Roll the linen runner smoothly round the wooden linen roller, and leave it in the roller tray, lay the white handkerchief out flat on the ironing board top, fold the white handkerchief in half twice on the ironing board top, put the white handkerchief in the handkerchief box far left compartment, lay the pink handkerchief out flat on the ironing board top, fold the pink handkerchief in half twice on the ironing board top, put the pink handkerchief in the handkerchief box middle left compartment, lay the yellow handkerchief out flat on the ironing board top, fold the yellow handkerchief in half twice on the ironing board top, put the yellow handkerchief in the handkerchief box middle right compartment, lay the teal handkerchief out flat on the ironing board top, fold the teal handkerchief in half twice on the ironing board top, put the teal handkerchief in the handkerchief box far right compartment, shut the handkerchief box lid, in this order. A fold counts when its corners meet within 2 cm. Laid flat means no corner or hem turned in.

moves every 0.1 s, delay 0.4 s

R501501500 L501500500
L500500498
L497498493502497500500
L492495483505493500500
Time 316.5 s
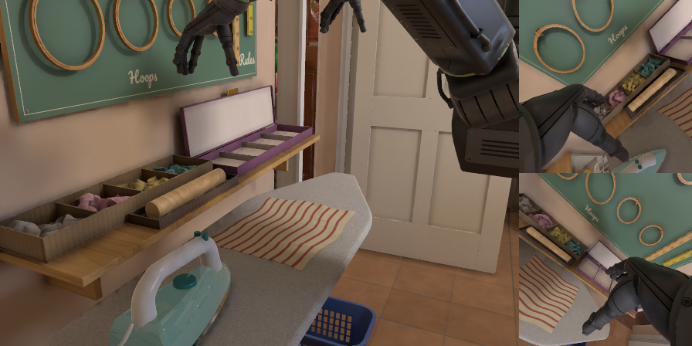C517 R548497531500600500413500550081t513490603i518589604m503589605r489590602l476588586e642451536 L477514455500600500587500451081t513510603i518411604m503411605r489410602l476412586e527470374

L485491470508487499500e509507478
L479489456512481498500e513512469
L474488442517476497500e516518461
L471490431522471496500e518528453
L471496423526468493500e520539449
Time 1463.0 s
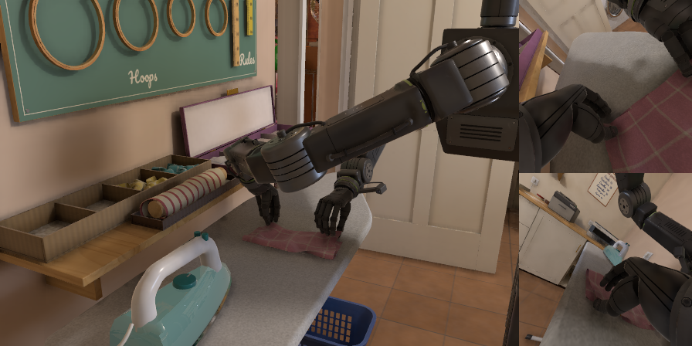C517 R543612496482587454443453432024t512521604i517558605m503558605r490558602l477560592e601551585 L505612516509597479457485411024t512479604i518442605m503442605r490442603l477440591e514551438

hold
hold
hold
hold
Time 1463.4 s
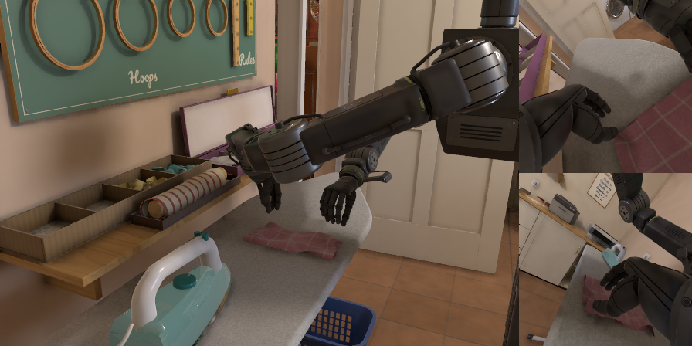C517 R546605498482587455443453432026t512520604i517559605m503559605r490559602l477560592e607549589 L506605519509597479458485411026t512480604i518442605m503441605r490441603l477440591e512547439

hold
hold
R500501499
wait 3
R501500499 L496498491501499502500t500501500i500499500r500499500l500499500
L490497484501497504500m500499500l500498500
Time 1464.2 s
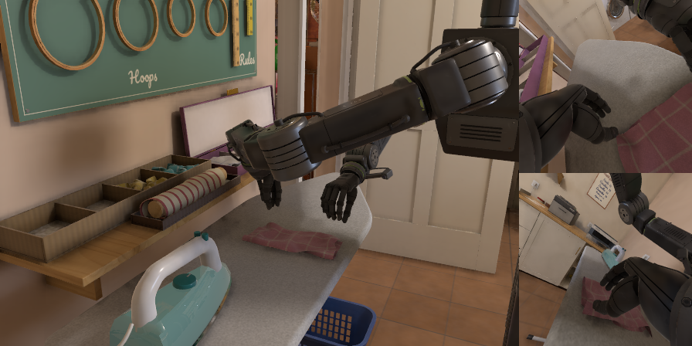C517 R547604498483587454443453432026t512520604i517559605m503559605r490559602l477560592e607548589 L506603520509597479458485411026t512480604i518442605m503441605r490441603l477440591e512547440

L485495477502496506500i500499500
L483495474502496506500t500502500i500499500m500498500r500498500
L483496473503495506500i500499500
L484497473502495506500i500498500l500499500
L486498472503495507500
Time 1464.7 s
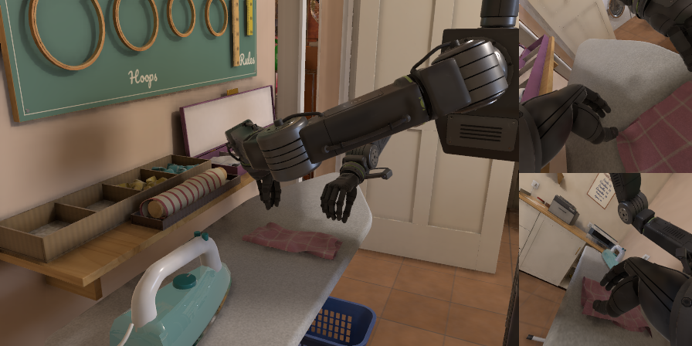C517 R547604498483587454443453432026t512520604i517559605m503559605r490559602l477560592e607548589 L505603518508598479459484410027t512480604i518441605m503441605r490440603l477439591e512546438

L487499472503495508500t500501500m500499500r500499500l500498500
L486501472503495509500
L485502473503495509500t500502500i500499500m500498500r500499500
L485502473502495509500
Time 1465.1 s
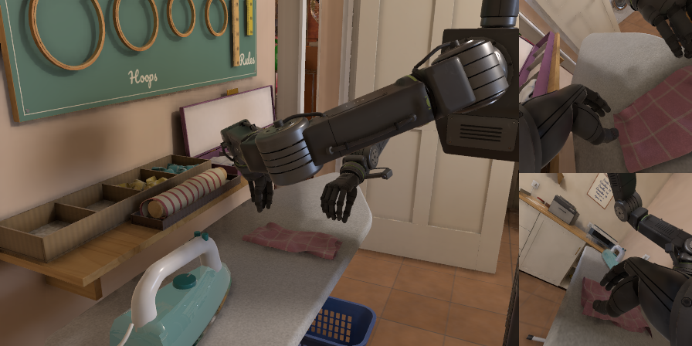C517 R547604498483587454443453432026t512520604i517559605m503559605r490559602l477560592e607548589 L500602510503598482464484408030t512482604i518440605m503439605r490439603l477438591e511545428

L486501475502495509500
L490501481
L495501489501498504500e502494489
hold
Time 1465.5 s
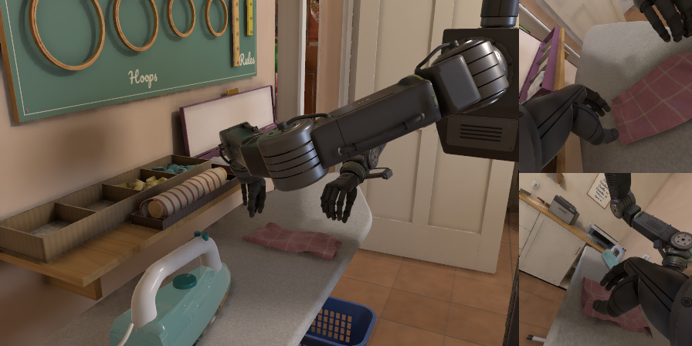C517 R547604498483587454443453432026t512520604i517559605m503559605r490559602l477560592e607548589 L495601502495599485471484406032t512483604i518438605m503438605r490438603l477436591e512544418

hold
hold
hold
hold
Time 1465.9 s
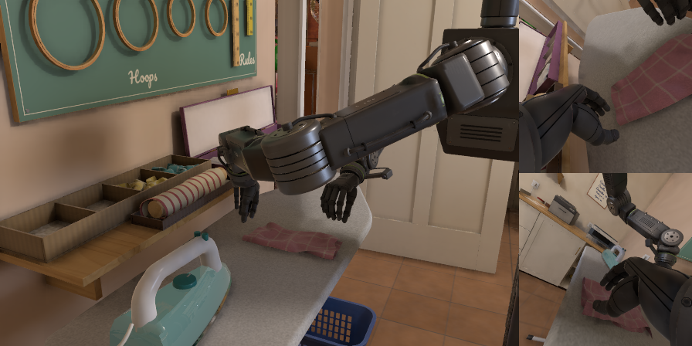C517 R547604498483587454443453432026t512520604i517559605m503559605r490559602l477560592e607548589 L491602496488598487476484404034t512484604i518438605m503437605r490437603l477436591e514542412

Rt513504500i501509501m500504501r500501500
Rt534521494i502530498m500520503r499510502l499504500
Rt543538481i503546488m500548497r498528500l496513499
Rt531550467i504549477m500560483r497549489l491531490
Rt502551462i503530482m500543482r497547483l491535483
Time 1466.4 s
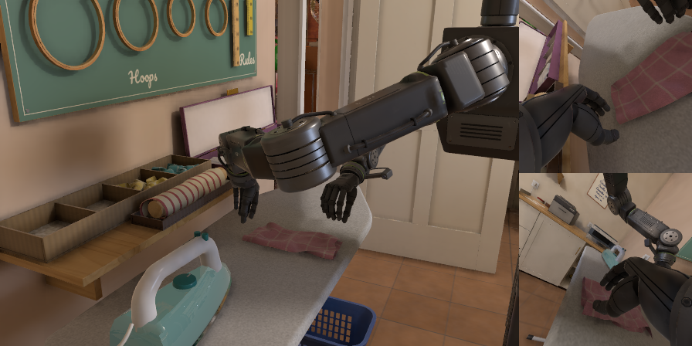C517 R547604498483587454443453432026t513520604i517559605m503559605r490559602l477560592e607547589 L491602495487598487476484404034t512484604i518438605m503437605r490437603l477436591e514541411

Rt492533474i502514489m500520487r498530484l494524485
Rt491516488i500505495m500508493r499512491l498511491
Rt495502499i497495505m500499501r499504496l499505495
Rt496489508i492469520m500469514r500483510l500496503
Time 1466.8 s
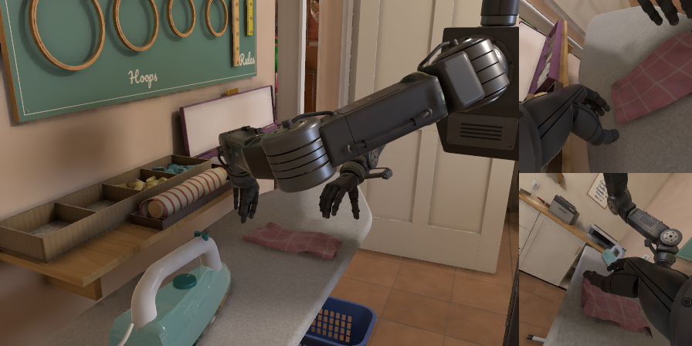C517 R547604498483587454443453432038t557553589i521603596m503603604r488587603l473575591e607547589 L491602495487598487476484404034t512484604i518438605m503437605r490437603l477436591e514541411

Rt491476511i493440523m500427505r503440510l504468512
Rt482466507i496431512m502421475r506420482l511439498
Rt474464497i499454502m502446461r506439459l513441473
Rr503474459l504465466
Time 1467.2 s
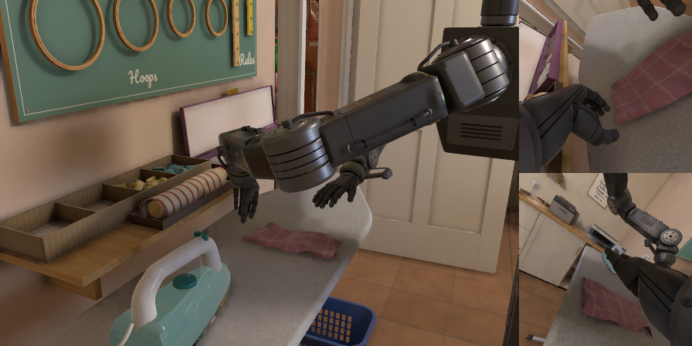C517 R547604498483587454443453432023t550585563i521617585m503625590r486617587l467600575e607547589 L491602495487598487476484404034t512484604i518438605m503437605r490437603l477436591e514542411

Rt488486497i500495499l503490478
Rt495494498m500499495r500500494l503500494
R499501501500501501500t498497500i500497499m500500496l502500496
R491502511499502504500t499499499i500497499
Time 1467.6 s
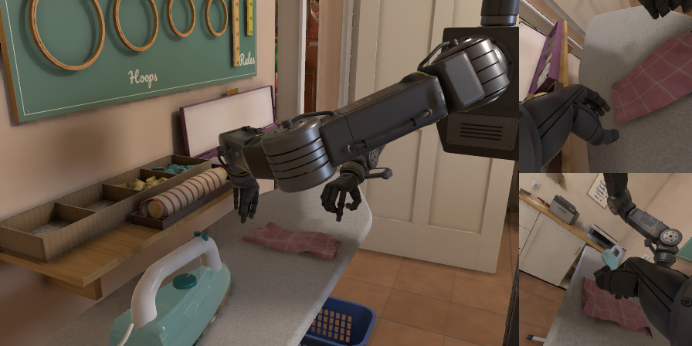C517 R547604498483587454443453432000t531554573i514548607m505540577r491538576l477541575e607547589 L491602495487598487476484404034t512484604i518438605m503437605r490437603l477436591e514542411

R481502524497503507500t498498499i501497499
R472502535496503510500
R467502540495504511500t499499499i500499500
R466503540495504512500
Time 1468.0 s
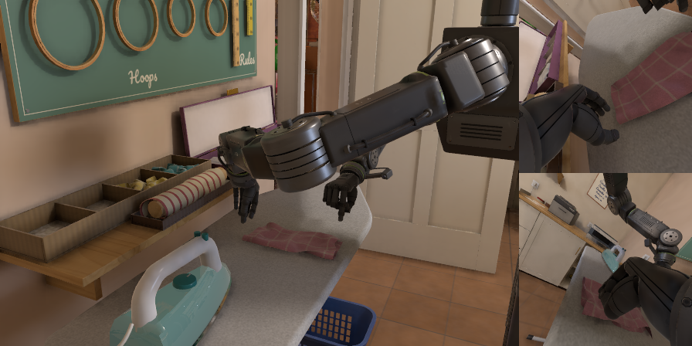C517 R546604498482587454443453432000t520539569i514543606m505536564r492534556l481532553e607548589 L491602495487598487476484404034t512484604i518438605m503437605r490437603l477436591e514541411

R468504536495504512500
R470505531496504512500
R472507526496504512500
R470509522497503509500
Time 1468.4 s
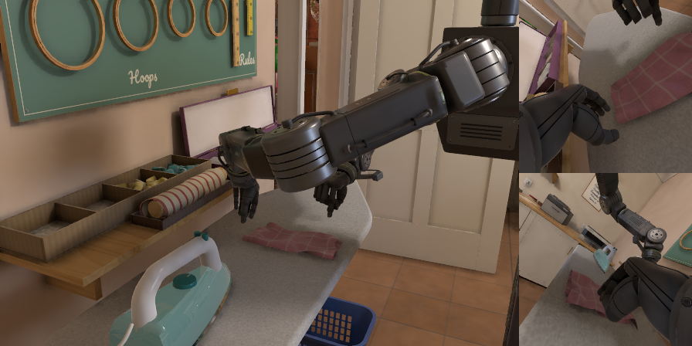C517 R539604506474584452446446436000t518537568i515541605m505536563r492534556l481532550e601539590 L490602495487598487476484404034t512484604i518438605m503437605r490437603l477436591e514541411

R469511519e481505486
R468512515
R469512511
R472512507e483511483
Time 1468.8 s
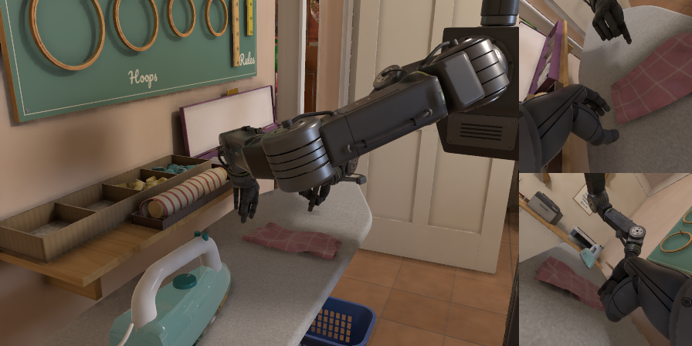C517 R529605516462577449450436441000t518537567i514540605m505536562r492534556l481532550e598538589 L491602495487598487476484404034t512484604i518438605m503437605r490437603l477436591e514541411

R476512503e487513484
R482511499
R487510496
R491510492
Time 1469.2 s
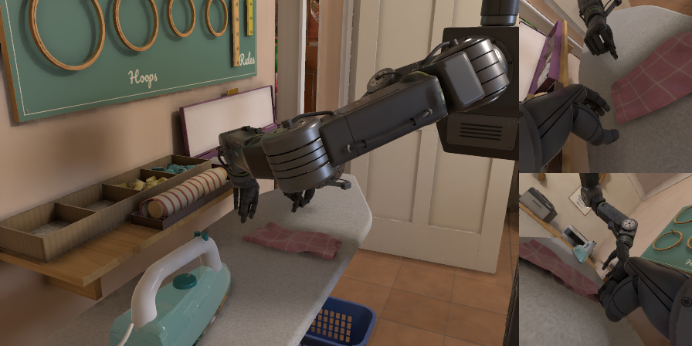C517 R519608522458574448453433443000t518537567i514540605m505536562r492534556l481532550e592539584 L490602495487598487476484404034t512484604i518438605m503437605r490437603l477436591e514541411

R492509491
R495506492
hold
hold
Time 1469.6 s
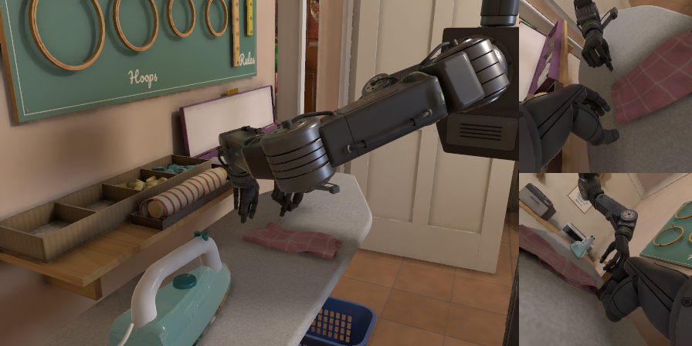C517 R512612522457574448453433443000t518537567i514540605m505536562r492534556l481532550e588543580 L491602495487598487476484404034t512484604i518438605m503437605r490437603l477436591e514542411

hold
hold
R499502497
R497503494
